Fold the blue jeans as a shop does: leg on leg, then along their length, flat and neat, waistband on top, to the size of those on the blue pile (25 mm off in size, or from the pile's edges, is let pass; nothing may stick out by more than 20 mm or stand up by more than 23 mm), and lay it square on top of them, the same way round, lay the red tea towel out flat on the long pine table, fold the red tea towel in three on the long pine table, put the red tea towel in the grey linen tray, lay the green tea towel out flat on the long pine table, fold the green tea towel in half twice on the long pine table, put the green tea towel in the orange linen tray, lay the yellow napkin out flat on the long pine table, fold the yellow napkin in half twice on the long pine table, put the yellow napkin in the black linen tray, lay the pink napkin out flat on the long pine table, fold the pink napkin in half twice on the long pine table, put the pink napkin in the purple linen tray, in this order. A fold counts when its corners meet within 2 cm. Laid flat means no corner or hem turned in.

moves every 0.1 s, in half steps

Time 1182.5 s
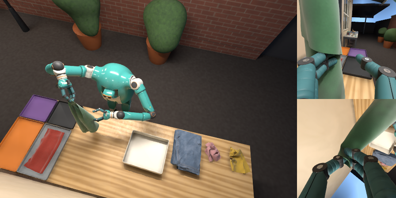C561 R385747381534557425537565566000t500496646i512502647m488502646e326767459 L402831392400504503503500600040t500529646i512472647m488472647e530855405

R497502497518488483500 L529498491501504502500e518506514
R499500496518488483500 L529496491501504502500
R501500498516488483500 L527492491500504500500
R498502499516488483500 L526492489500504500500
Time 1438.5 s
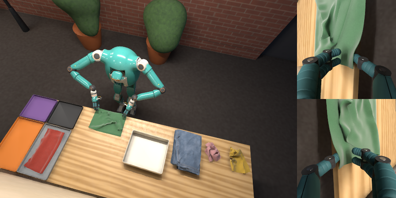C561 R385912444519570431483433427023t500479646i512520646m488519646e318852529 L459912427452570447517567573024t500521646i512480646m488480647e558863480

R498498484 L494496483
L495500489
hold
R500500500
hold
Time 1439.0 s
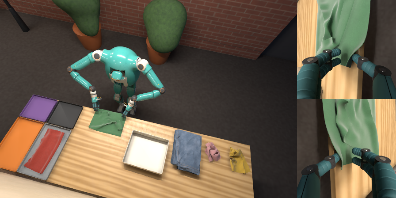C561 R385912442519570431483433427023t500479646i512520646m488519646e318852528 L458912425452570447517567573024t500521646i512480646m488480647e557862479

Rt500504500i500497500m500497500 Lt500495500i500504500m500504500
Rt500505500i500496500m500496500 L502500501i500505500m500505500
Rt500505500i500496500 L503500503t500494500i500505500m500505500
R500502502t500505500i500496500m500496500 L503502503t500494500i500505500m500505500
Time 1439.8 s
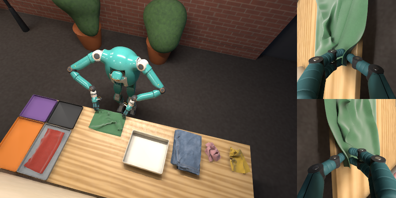C561 R385913443519570431483433427005t500490646i512512646m488511646e318852528 L459913426452570447517567573001t500508646i512490647m488490647e557863480

R499502502t500505500i500496500m500496500 L501504504t500494500i500505500m500505500
R501504504t500505500i500496500m500496500 L501504504t500494500i500505500m500506500
Rt500505500i500495500m500496500 L500504502i500506500m500506500
R503502503t500506499i500495500m500495500 L500504502t500497499i500507499m500508499
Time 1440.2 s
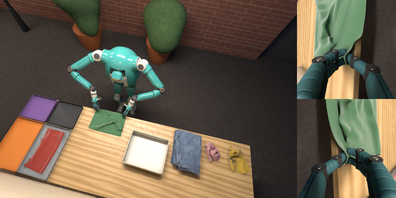C561 R385913443519570431483433427000t500493647i512508647m488509647e318852529 L459914427452570447517567573000t500506647i512493648m488493649e558863480

R501502504t500506499i500494500m500494500 L500502502t500492496i500506497m500507497
Rt500502498i500493499m500493499 L500502502t500481490i500514493m500515492
Ri500492499m500492499 Lt500472483i500520489m500521488
R500500500t500510496i500493497m500493497 L500500500t500470481i500522488m500524487
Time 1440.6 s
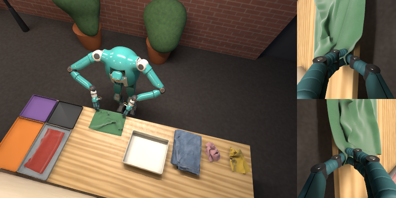C561 R385914444519570431483433427000t500491647i512505648m488506648e318853529 L459914427452570447517567573000t500505646i512495647m488495647e558863481

Rt500521490i500487493m500487493 Li500522488
Rt500530484i500481489m500480489
Rt500530481i500479487m500477487
Ri500480488
Rt500529482i500481489
hold
R500498500 L500498500
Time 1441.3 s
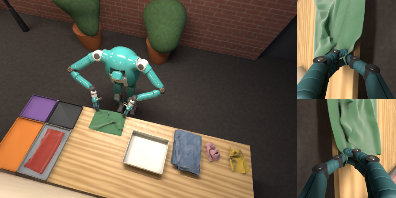C561 R385914444519570431483433427000t500494646i512502646m488507648e318853529 L459914427452570447517567573000t500504646i512495647m488495647e558863481

R500490498 L500488498
R501476494 L501476494
R499460488 L497462488
R498448484 L494448485
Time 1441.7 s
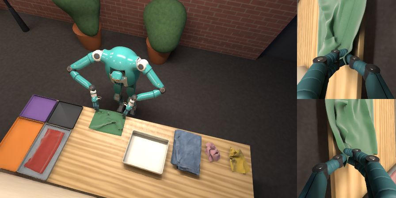C561 R385909442519570431483433428000t500495646i512502646m488507648e317850528 L459909426452570447517567573000t500504646i512495647m488495647e558861479

R496432483 L493434481
R493418481 L495424481
R494412483 L496418484498500500500
R495416487498500500500 L499418488
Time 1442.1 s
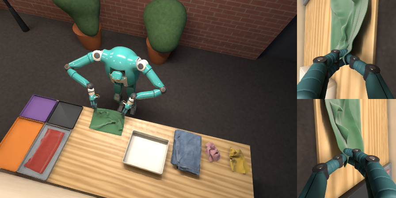C561 R384892438519570431483433428000t500495646i512502646m488507648e315839525 L458893422452570447517567572000t500504646i512495647m488495647e558852473

R498418490496500501500 L498418490498500500500
R500420490496500501500 L495416489496500499500
R499418486496500501500e499448494 L495414489494500501500
R496416484496500501500e499448494 L497414486494500501500
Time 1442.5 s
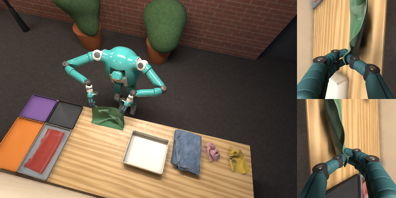C561 R384874436519568429484431430000t500495646i512502646m488507648e314828524 L457875419452568445517569570000t500504646i512495647m488495647e558842469

R497412486494500501500e499452496 L497412488494500501500
R497418488496500501500e500456498 L498416492496500501500
R498410492494500501500 L499410494494500501500
R499412496494500501500 L499412496494500501500
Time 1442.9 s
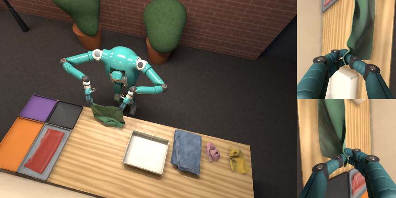C561 R383855433518565426484428432000t500495646i512502646m488507648e314818524 L457856417451565442516572567000t500504646i512495647m488495647e557832466

R500416500494500501500 L500416498496500501500
R500414500494500501500 L498414499496500501500
R501416504494500501500 L496414499494500501500m500522488
R501418504494500501500 L498414500492500502500
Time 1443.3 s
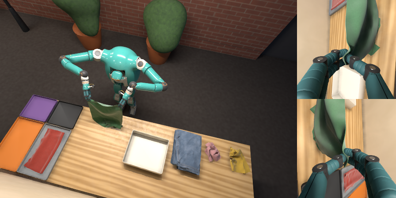C561 R383837434518562424485425436000t500495646i512502646m488507648e315810524 L456837417451563440515575565000t500504646i512496647m488495647e555823464

R502416508494500501500 L503412505492500502500
R502414510494500501500 L507412511494500501500
R505412513492500502500 L506412515494500501500
R506412517492500502500 L506414517492500502500
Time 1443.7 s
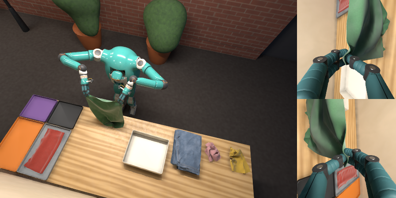C561 R384818436517559421486422439000t500495646i512502646m488507648e316803525 L457818419450559437515578561000t500504646i512496647m488495647e554814464

R505414519492500502500e506460509 L507412521492500502500
R505418521494500501500 L506414525494500501500
R504420526494500501500 L505418528494500501500
R504418532 L505418530494500501500
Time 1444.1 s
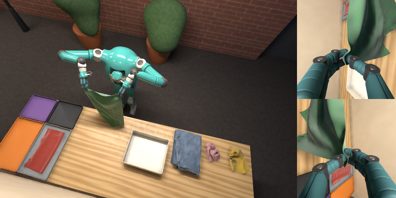C561 R385799440516555418487419443000t500495646i512502645m488507648e317795527 L458799424449555434513581557000t500504646i512496647m488495647e553805463

R507424544498500500500 L508426541
R511434553 L509436553
R511462555 L510464555
R510494549 L508498548
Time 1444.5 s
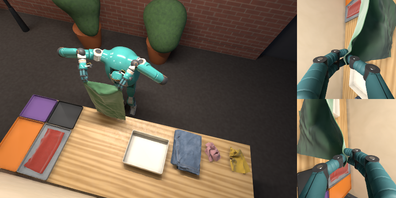C561 R387786451516554417487418444000t500495646i512502645m488507648e318789530 L460786435449554433513582556000t500504646i512496647m488495647e551797465

R507514537 L507514535
R506518525 L506516525
R505512513 L503512514
hold
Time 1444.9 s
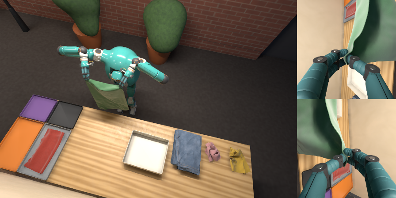C561 R388789457516554417487418444000t500495646i512502645m488507648e317789534 L461789440449554433513582556000t500504646i512496647m488495647e553797467

R500500500
hold
hold
hold
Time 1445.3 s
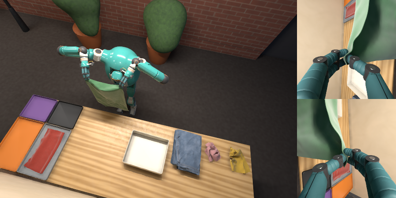C561 R388789457516554417487418444000t500495646i512502645m488507648e317789534 L461789440449554433513582556000t500504646i512496647m488495647e553797467

hold
hold
hold
hold
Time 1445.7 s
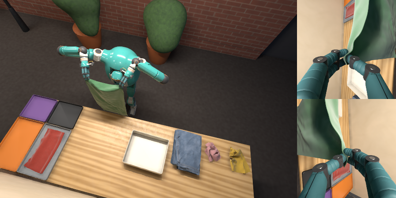C561 R388789457516554417487418444000t500495646i512502645m488507648e317789534 L461789440449554433513582556000t500504646i512496647m488495647e553797467

hold
hold
hold
hold
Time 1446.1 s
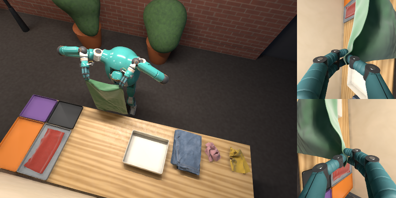C561 R388789457516554417487418444000t500495646i512502645m488507648e317789534 L461789440449554433513582556000t500504646i512496647m488495647e553797467

hold
hold
hold
hold
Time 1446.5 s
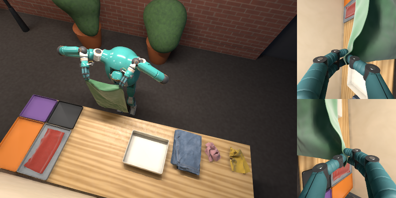C561 R388789457516554417487418444000t500495646i512502645m488507648e317789534 L461789440449554433513582556000t500504646i512496647m488495647e553797467

hold
hold
hold
hold
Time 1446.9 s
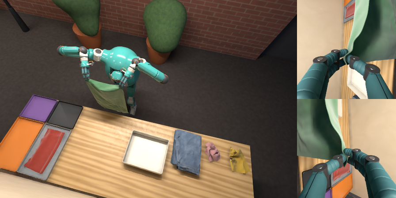C561 R388789457516554417487418444000t500495646i512502645m488507648e317789534 L461789440449554433513582556000t500504646i512496647m488495647e553797467

hold
hold
hold
hold
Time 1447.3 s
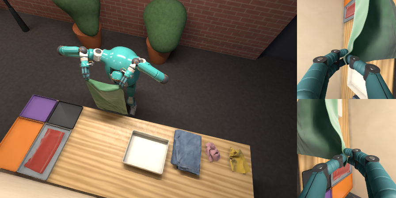C561 R388789457516554417487418444000t500495646i512502645m488507648e317789534 L461789440449554433513582556000t500504646i512496647m488495647e553797467

hold
hold
hold
hold
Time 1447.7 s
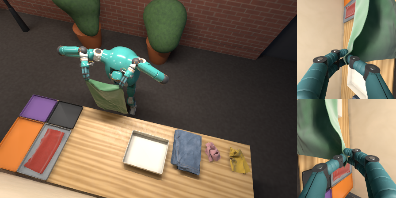C561 R388789457516554417487418444000t500495646i512502645m488507648e317789534 L461789440449554433513582556000t500504646i512496647m488495647e553797467

hold
hold
hold
hold
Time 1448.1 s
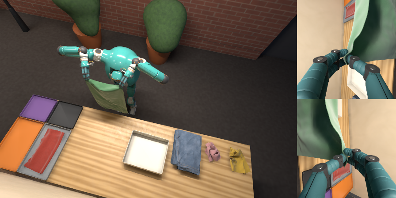C561 R388789457516554417487418444000t500495646i512502645m488507648e317789534 L461789440449554433513582556000t500504646i512496647m488495647e553797467

hold
hold
hold
hold
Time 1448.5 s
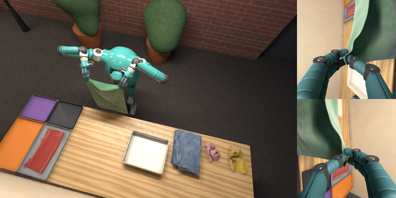C561 R388789457516554417487418444000t500495646i512502645m488507648e317789534 L461789440449554433513582556000t500504646i512496647m488495647e553797467

R499506494 L499506494
R499514488 L497514488
R495522479 L494522477
R490524469 L492524467
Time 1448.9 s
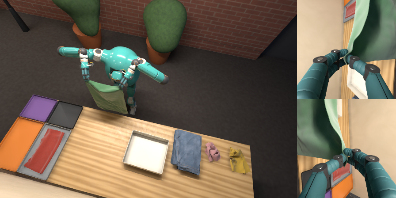C561 R387792455516554417487418444000t500495646i512502645m488507648e317790533 L461792438449554433513582556000t500504646i512496647m488495647e554799466

R487518456 L491518457
R487510446e505508478 L491510449
R487504439 L490504443
R487500437 L489502439
